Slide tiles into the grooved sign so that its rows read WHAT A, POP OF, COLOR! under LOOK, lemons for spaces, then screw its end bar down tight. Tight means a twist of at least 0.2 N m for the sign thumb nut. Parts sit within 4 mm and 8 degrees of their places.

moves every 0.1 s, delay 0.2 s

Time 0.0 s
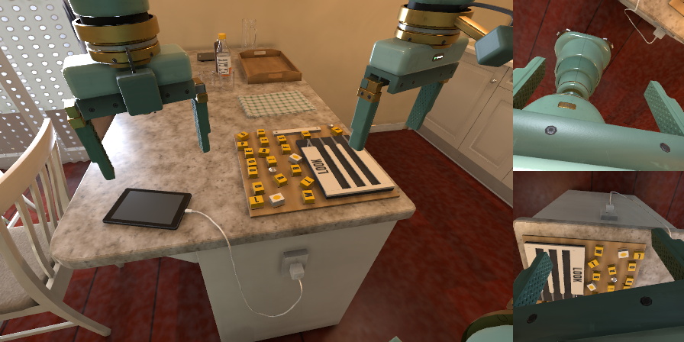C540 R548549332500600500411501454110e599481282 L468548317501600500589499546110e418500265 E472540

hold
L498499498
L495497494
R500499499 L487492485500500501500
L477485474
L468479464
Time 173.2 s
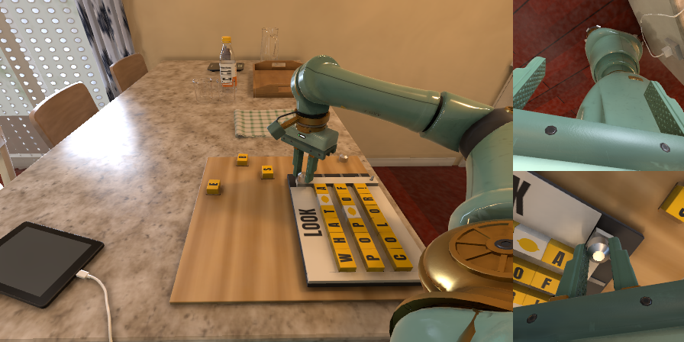C536 R527588368500600500434500576024e590543334 L426523237500600500571500570110e394496178 E455536

hold
hold
R499500500500500500514
R499500500500499500511
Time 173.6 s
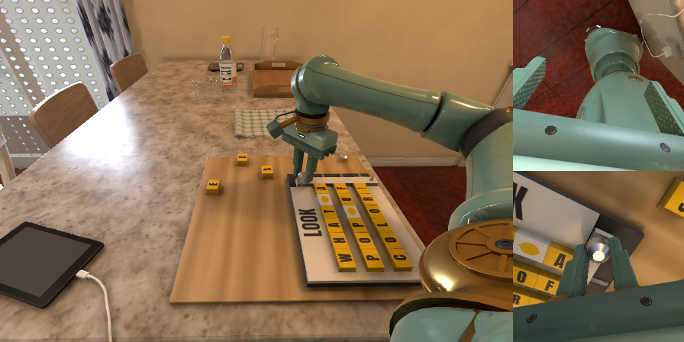C536 R527588368500600500436500577024e590543334 L426523237500600500571500570110e394496178 E455536

R499500500500497501500
R500499500500494500500
R501499500500484500500
R500500500500473500500
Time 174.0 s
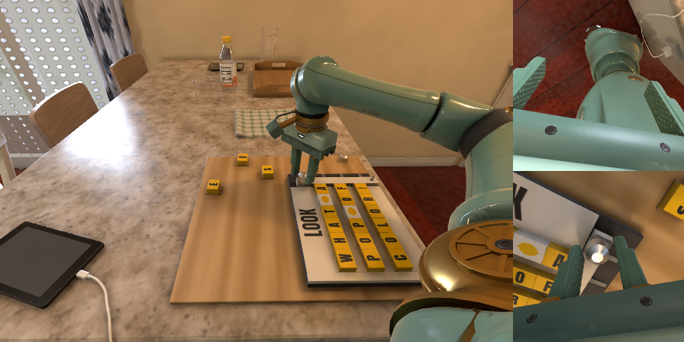C536 R527588368500600500435500576035e590543334 L426523237500600500571500570110e394496178 E455536

R500500500501462500500
R500499499501453500500
R501499499500449500500
R501500500500448500500
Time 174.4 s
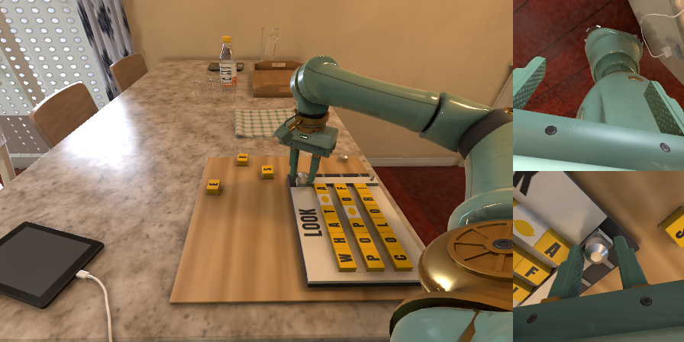C536 R527588368500600500411500545035e589544334 L426523237500600500571500570110e394496178 E455536

R500500500500448500500
R500500500500447500500
R500500499500447500500
R500499499501447500500
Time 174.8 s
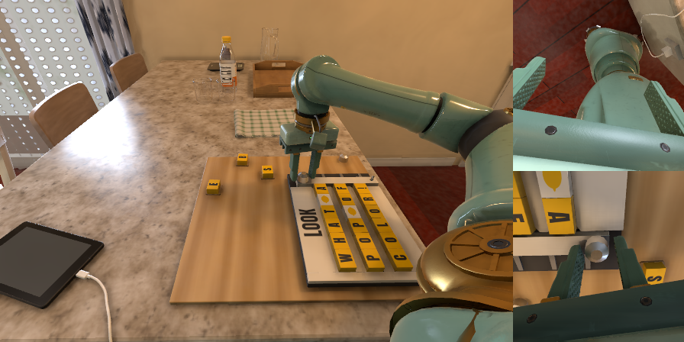C536 R527588368500600500409500459035e589544334 L426523237500600500571500570110e394496178 E455536

R500499500501447500500
R501500500500447500500
R501500499500448500500
R500500499501447500500
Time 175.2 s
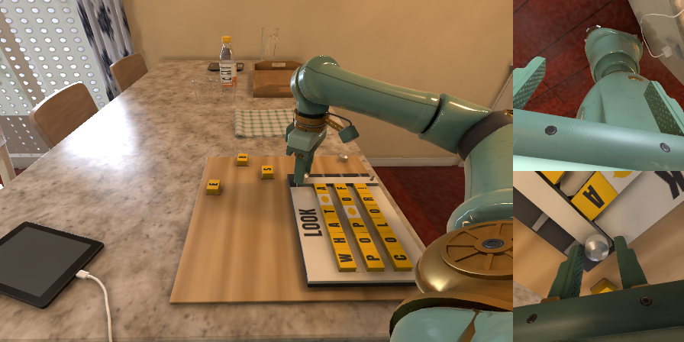C536 R527588368500600500466500406035e589545334 L426523237500600500571500570110e394496178 E455536

R500499500501447501500
R500500500500448500500
R500499500500447500500
R500500499500447500500
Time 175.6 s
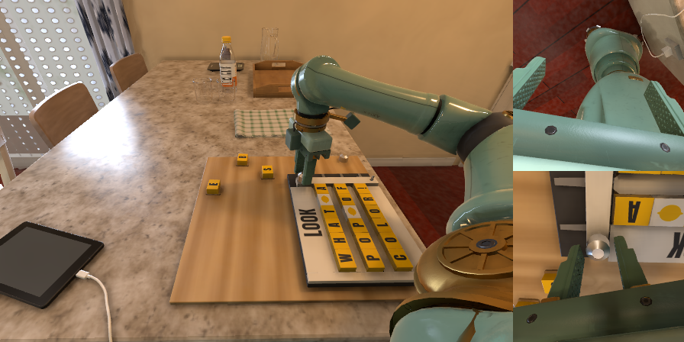C536 R527588368500600500544500410035e589545334 L426523237500600500571500570110e394496178 E455536

R501499500501447500500
R501499500501447500500
R500500500501447500500
R500500499501448500500
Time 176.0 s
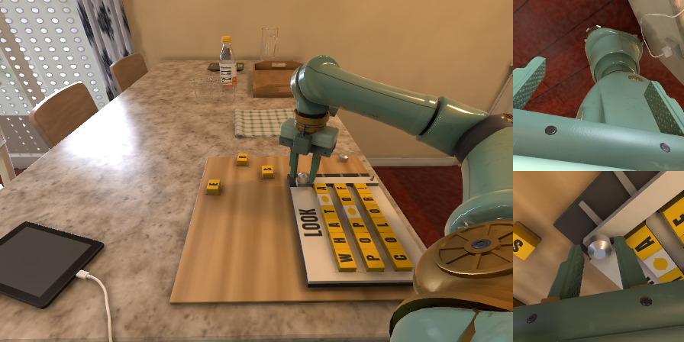C536 R527588368500600500596500471035e589546334 L426523237500600500571500570110e394496178 E455536

R500499499500447500500
R500499500500447500500e500500500
R500500500500447501500
R501500500500447501500
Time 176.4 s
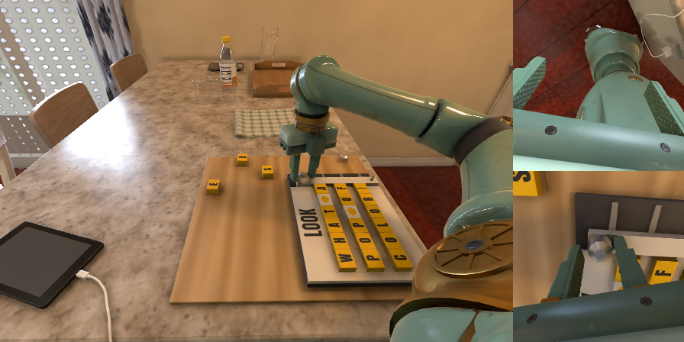C536 R527588368501600500592500539035e589547334 L426523237500600500571500570110e394496178 E455536

R501500500501449500500
R500499500501450500500
R500499499500457500500
R500500500500467500500
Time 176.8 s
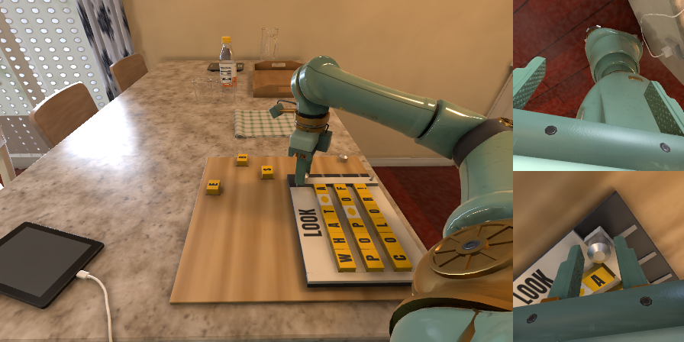C536 R527588368500600500527500596035e589548334 L426523237500600500571500570110e394496178 E455536

R500500500500480500500
R500499500500490500485
R500500499500496500500
hold
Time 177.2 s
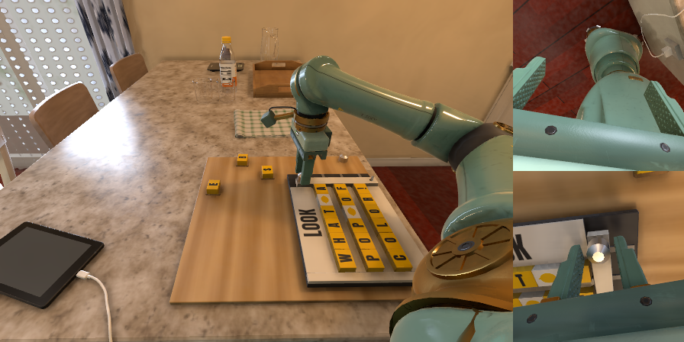C536 R527588368500600500485500599035e588549334 L426523237500600500571500570110e394496178 E455536

hold
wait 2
R500500500500502500500
R500500500500506500500
R500500500500516500500
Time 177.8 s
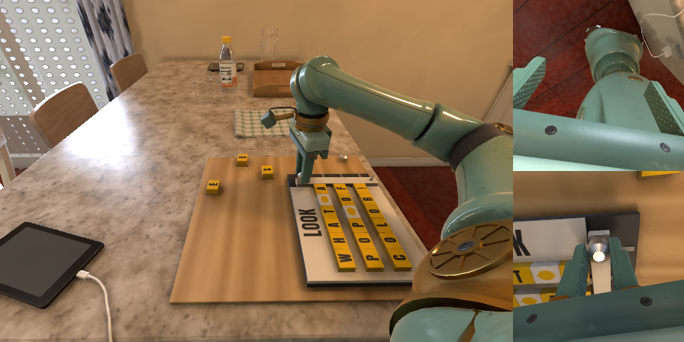C536 R527588368500600500483500599024e588549334 L426523237500600500571500570110e394496178 E455536

R500500500500527500500
R500500499500539500500
R500500499500547500500
R501500499499551500500
